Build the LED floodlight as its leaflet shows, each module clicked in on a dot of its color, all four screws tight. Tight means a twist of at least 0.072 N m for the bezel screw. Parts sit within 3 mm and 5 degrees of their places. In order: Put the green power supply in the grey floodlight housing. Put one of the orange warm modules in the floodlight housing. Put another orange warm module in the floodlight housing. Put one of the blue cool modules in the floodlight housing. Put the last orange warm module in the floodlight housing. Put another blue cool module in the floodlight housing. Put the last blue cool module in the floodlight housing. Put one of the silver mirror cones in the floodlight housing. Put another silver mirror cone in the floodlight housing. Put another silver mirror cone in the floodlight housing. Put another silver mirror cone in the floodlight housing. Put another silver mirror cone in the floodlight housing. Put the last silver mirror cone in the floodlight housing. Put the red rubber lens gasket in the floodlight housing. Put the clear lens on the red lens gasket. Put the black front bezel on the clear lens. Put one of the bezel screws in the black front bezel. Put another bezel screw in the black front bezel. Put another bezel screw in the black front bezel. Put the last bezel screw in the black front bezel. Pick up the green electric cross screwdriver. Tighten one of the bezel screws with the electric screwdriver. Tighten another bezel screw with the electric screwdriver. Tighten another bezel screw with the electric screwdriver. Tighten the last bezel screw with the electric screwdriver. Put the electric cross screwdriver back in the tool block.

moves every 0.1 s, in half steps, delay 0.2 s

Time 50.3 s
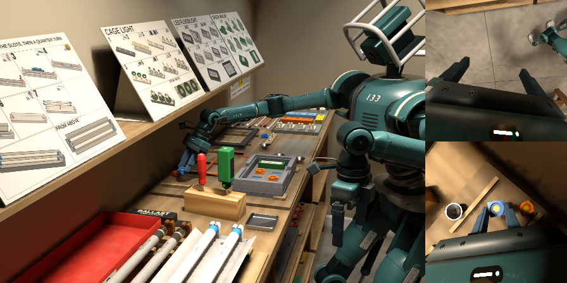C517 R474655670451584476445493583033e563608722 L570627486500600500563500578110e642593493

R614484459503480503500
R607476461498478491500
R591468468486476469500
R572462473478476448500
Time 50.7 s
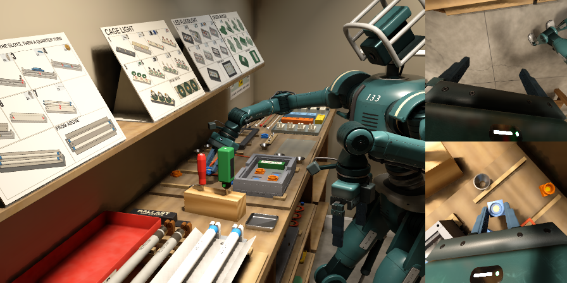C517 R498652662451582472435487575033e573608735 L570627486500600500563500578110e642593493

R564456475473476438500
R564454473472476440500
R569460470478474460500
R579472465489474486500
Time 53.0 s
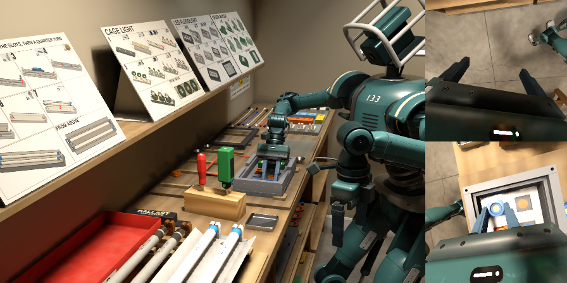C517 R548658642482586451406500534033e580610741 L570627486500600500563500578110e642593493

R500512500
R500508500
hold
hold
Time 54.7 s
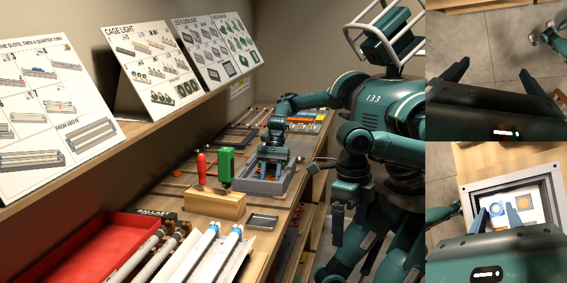C517 R548659642482585451406500534041e580611741 L570627486500600500563500578110e642593493

R480450511500502500500
R459446525501504502500
R428458546501510504500
R403470559498512506511
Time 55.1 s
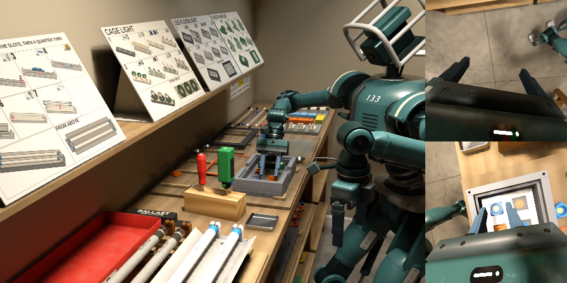C517 R547651643482585451406500535041e580608742 L570627486500600500563500578110e642593493

R393476564498514508500
R393486564499514510500
R393502566500516515500
R393518566501516517500
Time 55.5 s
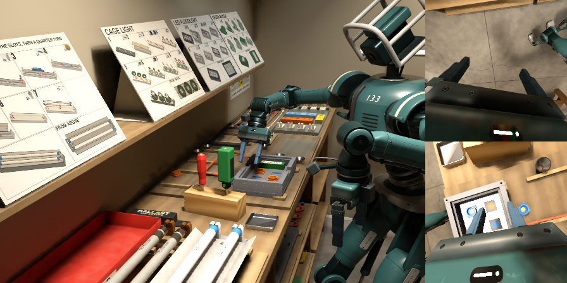C517 R528643655474584453410496542052e582604745 L570627486500600500563500578110e642593493

R395532565501516519500
R394538563499516518500e492510491
R395536559496516507500
R396530555492514498500
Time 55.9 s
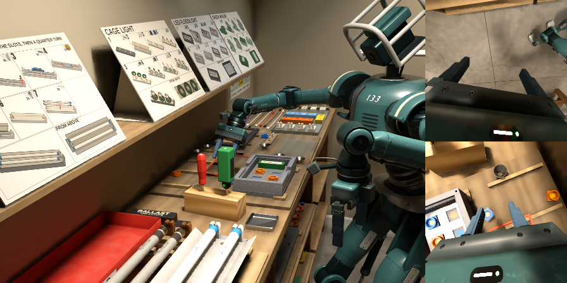C517 R504646669459580456416486553052e582605744 L570627486500600500563500578110e642593493

R401528552490512491500
R404522549491512489500
R417518542493510489500
R427516535492508491500
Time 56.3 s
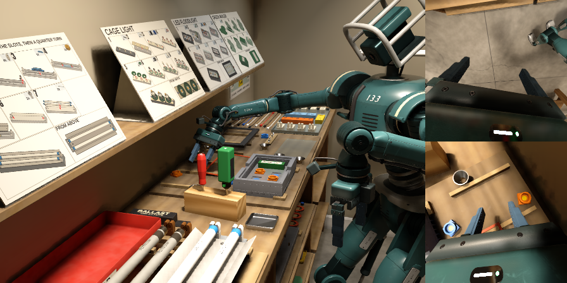C517 R481653681455578456422490562052e574608737 L570627486500600500563500578110e642593493

R447516524493506494500
R467514513497504495500
R484510506
hold
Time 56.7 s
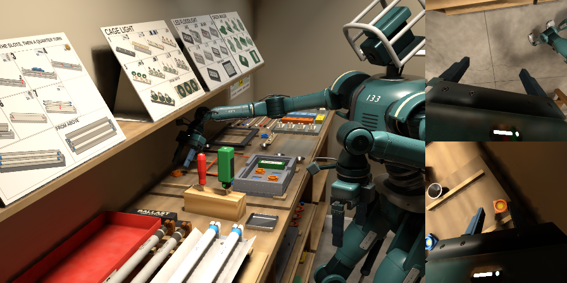C517 R465657689458578454425499566052e563609722 L570627486500600500563500578110e642593493

hold
hold
hold
R500512494
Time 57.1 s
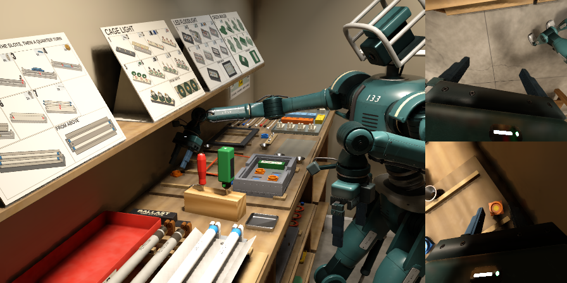C517 R463658690458579454426500567052e561609718 L570627486500600500563500578110e642593493

R498522491498500499500
R498528493
R499526496500500500460
R500516500500500500460
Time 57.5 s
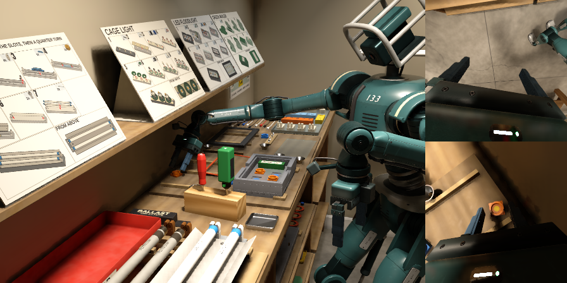C517 R463661689459578454426500567052e561610717 L570627486500600500563500578110e642593493

R500506500500500500460
R500500500500500500462
hold
hold
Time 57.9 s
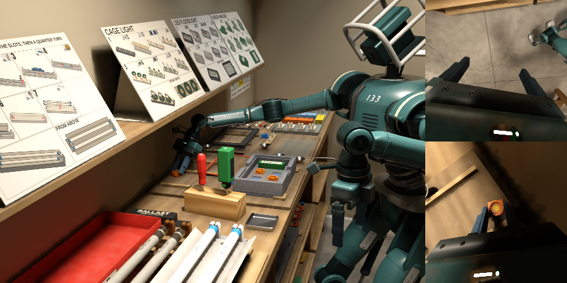C517 R463664688459578454426500567033e560611715 L570627486500600500563500578110e642593493

R500498500
R500486500
R506470495500498500500
R528462483500494500500
R555462468500492500500
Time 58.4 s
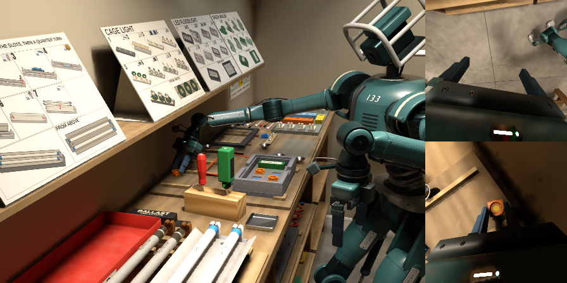C517 R463662688459578454426500567033e561611716 L570627486500600500563500578110e642593493

R581466451500488500500
R599470441500484500500
R607472436500482500500
R609474436499482498500
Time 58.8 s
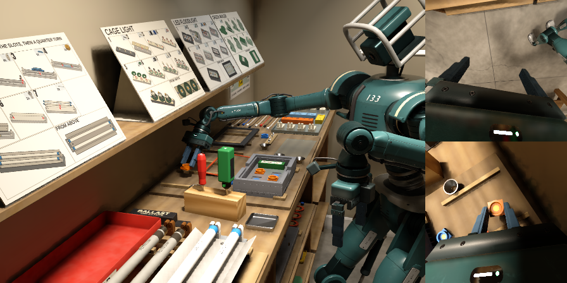C517 R477654680461579452421499562033e568610729 L570627486500600500563500578110e642593493

R607472436499482498500
R607472436499482498500
R607474436500482500500
R606474437500482500500
